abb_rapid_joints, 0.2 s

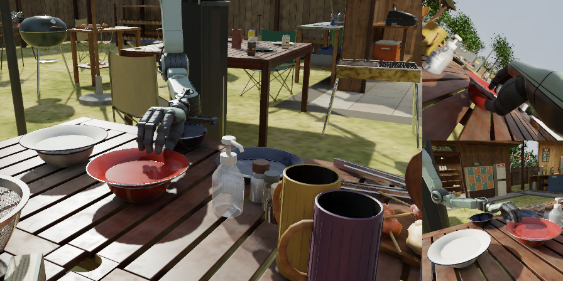R joints -41 13 73 -86 -29 89, 677 378 67, 73 16 -67, 65 14 74, 31, tips 20 32 148, 27 81 150, 5 83 150, -16 83 145. Torso joints 580. Camera 1464 970 421, -83 -47 -31, -50 87 0
MoveAbsJ [-40.9,13.2,73.2,-86.4,-28.9,88.8], vmax, fine, tool0;
g_MoveTo 30.9;
Set_thumb [19.5,32.1,148.1];
Set_index [27.4,81.1,149.7];
Set_middle [5.3,83.2,149.7];
Set_ring [-16.1,82.9,145.4];
Set_torso [580.0];

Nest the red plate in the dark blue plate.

MoveAbsJ [-40.8,13.4,72.7,-86.6,-28.8,89.0], vmax, fine, tool0;
g_MoveTo 24.7;
Set_thumb [19.5,31.1,148.1];
Set_index [27.4,81.1,150.7];
Set_middle [5.3,81.2,149.7];
Set_ring [-16.0,81.9,145.4];
